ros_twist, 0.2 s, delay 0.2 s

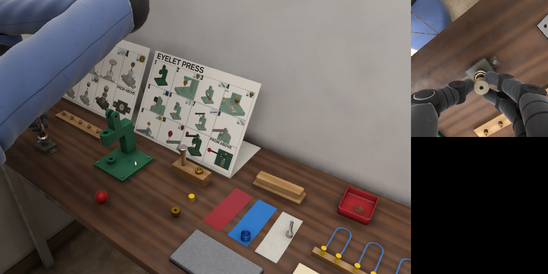R 535 304 92, 1 0 -100, 60 80 1, 13, tips 0 -19 176, 15 17 178, -15 17 178. Base. Camera 103 -750 763, 63 51 -58, 63 -78 0

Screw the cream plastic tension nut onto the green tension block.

twist: {linear: {x: 0.000, y: 0.000, z: 0.000}, angular: {x: 0.00, y: 0.00, z: 0.00}}
gripper: {position: 0.022}
thumb: {thumb_x: 0.000, thumb_y: -0.013, thumb_z: 0.001}
index: {index_x: 0.000, index_y: 0.019, index_z: 0.002}
middle: {middle_x: 0.000, middle_y: 0.014, middle_z: 0.002}
cmd_vel: {linear: {x: 0.000, y: 0.000}, angular: {z: 0.00}}
